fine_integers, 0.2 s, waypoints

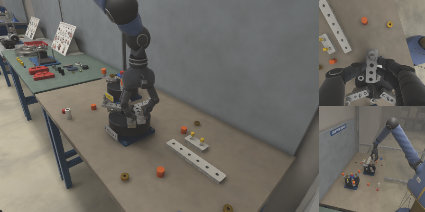R 435 -704 167, 1 -1 -100, -57 82 -2, 25, tips 0 -25 176, 15 22 178, -15 22 178. Base. Camera -134 -968 540, 83 27 -48, 34 -94 5
43531,-70374,16669,-9431,29931,-239,2470,0,-2501,17615,1517,2213,17818,-1517,2225,17782,0,0,0

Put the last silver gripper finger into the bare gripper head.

44770,-66865,16359,-8778,30137,-41,1025,0,-1159,17130,1517,1141,17404,-1517,1156,17408,2,12,0
